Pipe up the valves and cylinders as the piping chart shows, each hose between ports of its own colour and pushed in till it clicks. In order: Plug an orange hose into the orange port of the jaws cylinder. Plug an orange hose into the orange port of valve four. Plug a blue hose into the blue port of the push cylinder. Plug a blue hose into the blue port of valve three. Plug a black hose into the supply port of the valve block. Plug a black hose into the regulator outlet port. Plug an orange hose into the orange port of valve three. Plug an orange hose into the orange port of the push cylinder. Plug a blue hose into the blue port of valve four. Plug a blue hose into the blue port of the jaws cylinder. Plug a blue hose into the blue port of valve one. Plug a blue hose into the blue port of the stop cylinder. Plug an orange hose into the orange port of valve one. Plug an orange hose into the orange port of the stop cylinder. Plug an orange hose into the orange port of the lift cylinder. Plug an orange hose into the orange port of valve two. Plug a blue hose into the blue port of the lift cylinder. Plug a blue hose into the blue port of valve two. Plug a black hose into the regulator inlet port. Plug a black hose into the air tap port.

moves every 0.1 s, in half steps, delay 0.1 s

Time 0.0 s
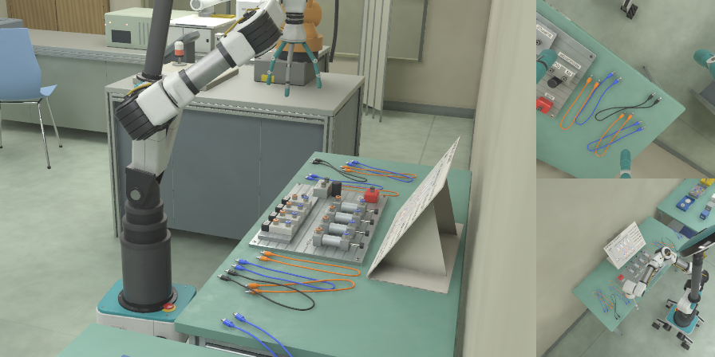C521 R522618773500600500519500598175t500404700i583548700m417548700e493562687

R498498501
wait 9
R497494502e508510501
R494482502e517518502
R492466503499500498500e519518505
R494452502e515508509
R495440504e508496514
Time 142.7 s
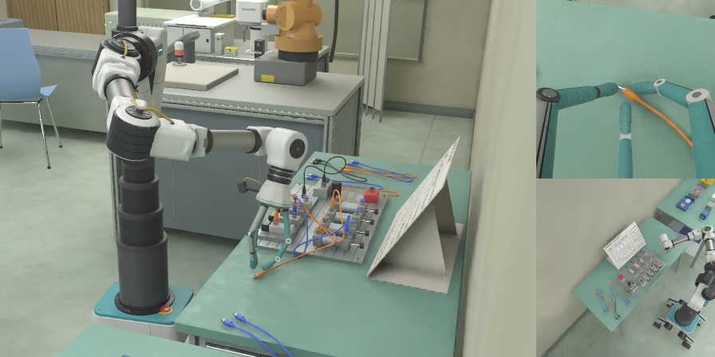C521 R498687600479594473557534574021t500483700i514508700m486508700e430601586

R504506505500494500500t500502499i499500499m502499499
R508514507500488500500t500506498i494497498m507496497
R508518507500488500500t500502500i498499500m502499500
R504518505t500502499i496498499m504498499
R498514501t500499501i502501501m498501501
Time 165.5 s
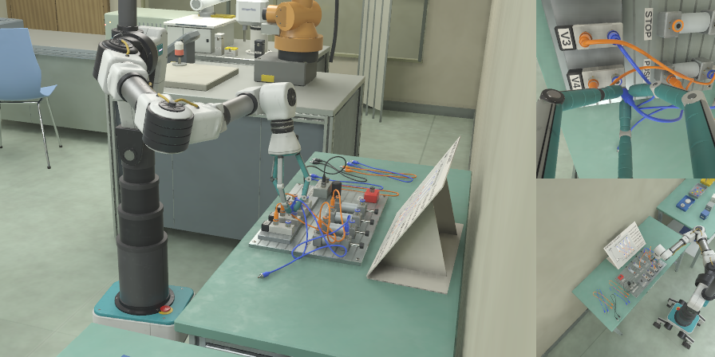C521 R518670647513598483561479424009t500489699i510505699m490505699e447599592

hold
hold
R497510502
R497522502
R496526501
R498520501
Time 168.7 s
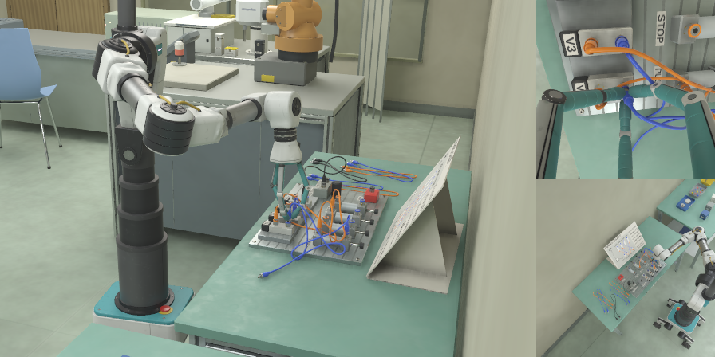C521 R517676649509599487562484423006t500494697i508506699m490505699e447601593

R492520503i475484488m525485488
R495522504
R495526504
hold
hold
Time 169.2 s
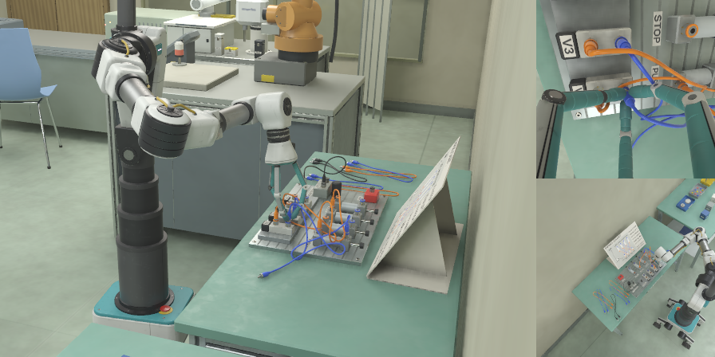C521 R517678649515598485561479423006t500494696i508506698m490506698e446603592

hold
R498508501
R498500501500500500500t500508497i482488492m519489492
R500498503t500498501i496496498m506497498
R498498504t500491503i505502501m497503501
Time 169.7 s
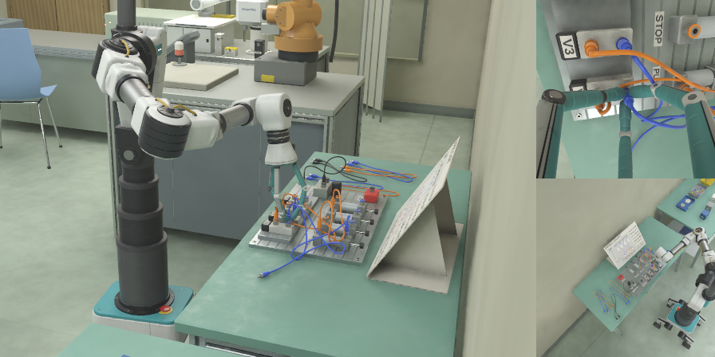C521 R517677649515598484561479423006t500493697i508506699m490505698e445603592

R498494504t500491503i506503501m496504501
R498490504t500491502i506503501m496504501
R498476504t500493501i503501500m497502500
R497460502m499500500
R497442502i500499500
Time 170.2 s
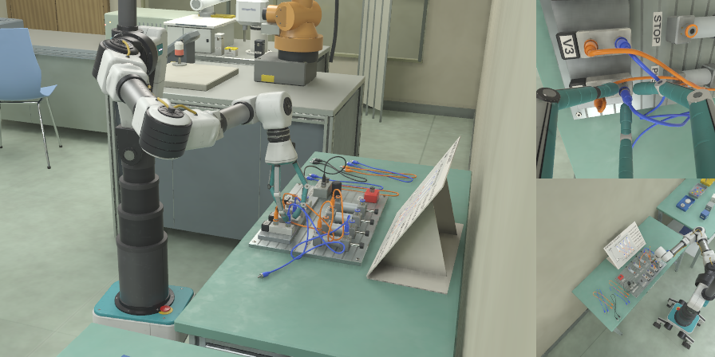C521 R517675649515598485561479423023t500482700i515509699m485509699e446601592

R497428500498500501500
R495416491497494502500t500501500
R492414481497486505500t500502500e491452489
R488430466496476511500t500503500
R487452454494468515500
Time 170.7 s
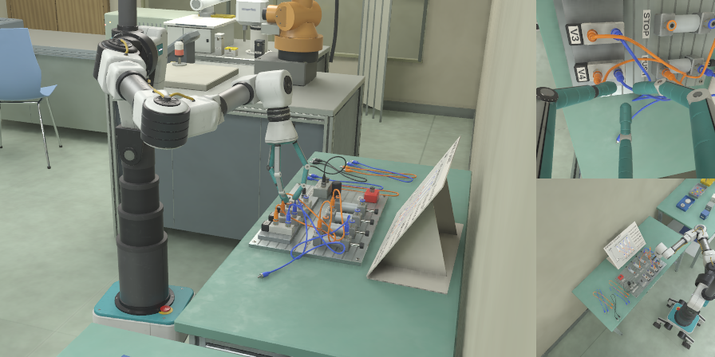C521 R516659647514598484565479427022t500482700i515508699m485509699e445593590

R485474448494462518500
R485484446494460518500
R484490444495458519500
R483492442495458519500
R483496442495458519500
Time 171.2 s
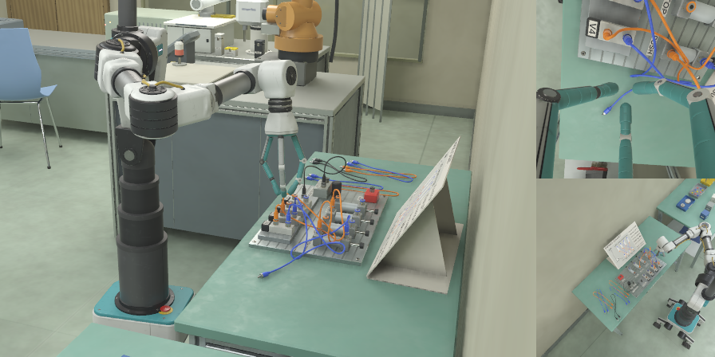C521 R513654634506598483586486451021t500483700i515508699m485509699e438589587

R483498442496460518500
R483498442496460518500
R483498442498460517500
R483498442499458518500
R483500442499458518500
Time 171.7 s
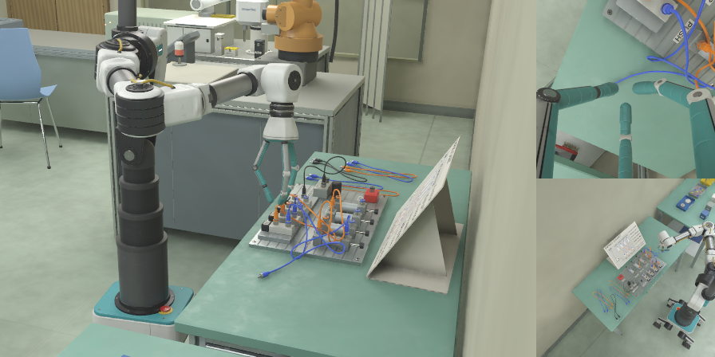C521 R508654620498598481598499481021t500483700i515508699m485509699e432588585

R484502444499458518500
R482508445500460520500e483494495
R484516447500460520500
R486524450502460519500
R487536457502460519500
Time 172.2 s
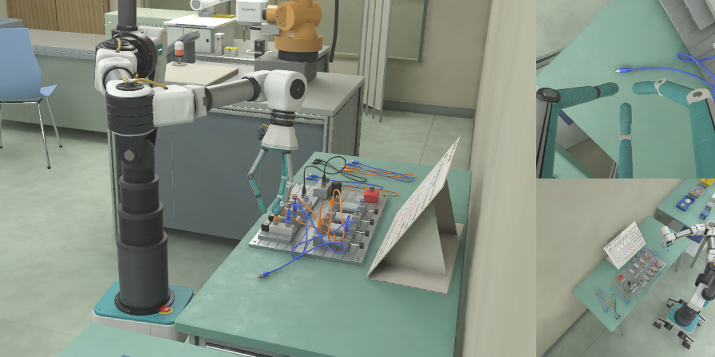C521 R505656607489597480598514513021t500483700i515508699m485509699e429588584

R488544466503460520500
R491552476503458520500
R496556485505458519500
R498558494505460519500
R499562498506462518500
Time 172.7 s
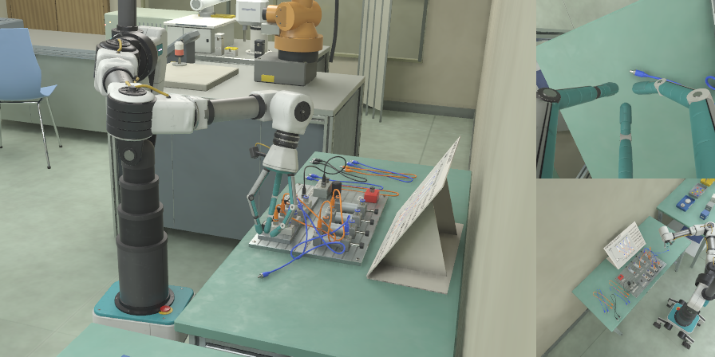C521 R502667600481596478586527543021t500483700i515508699m485509699e431591585

R501568502505464516500
R500574503506470513500e520522510
R500570503503482508500e517520509
R498560501501492504500
R500538503
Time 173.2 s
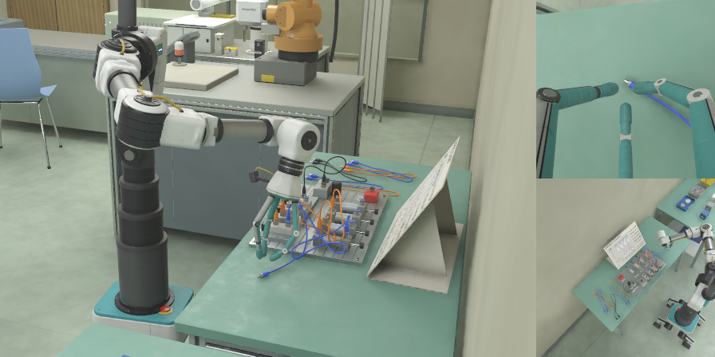C521 R502683600475594477571534562021t500483700i515508699m485509699e436596587

hold
hold
R497496502
hold
R497500502t500503499i498499500m502499500
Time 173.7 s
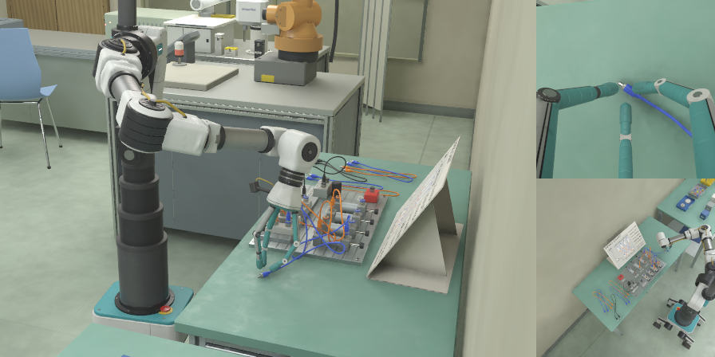C521 R502687600475594477570534562021t500483700i515508699m485509699e436597587

R499512506500496500500t500505499i496498499m504498499
R501524507500494500500t500505498i495497498m505497498
R501522507t500501500i498499500m501499500
R497514502t500498501i501501501
R496508501m498501501
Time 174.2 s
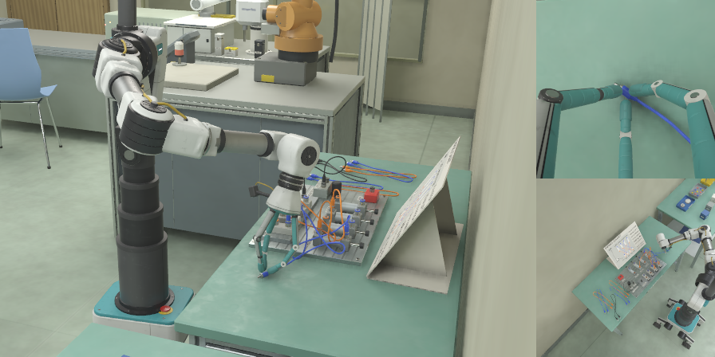C521 R502691601475594476569534564012t500488699i511506699m489506699e437599588

R493506498
R493504498
R493504498
R493504498
R495502497i498499500m502499500
